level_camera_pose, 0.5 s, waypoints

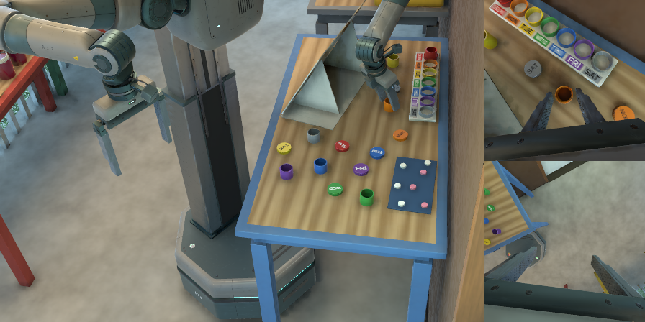R -322 898 1040, 0 100 0, -74 0 -68, 128. L 343 1324 1683, 30 94 18, 51 0 -86, 54. Base. Camera 1356, -8 67 74, 99 11 0
R419724510500600500426500432128 L586831671530594518551500414054 B500500500

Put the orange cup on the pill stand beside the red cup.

L586832671530594518551500414029
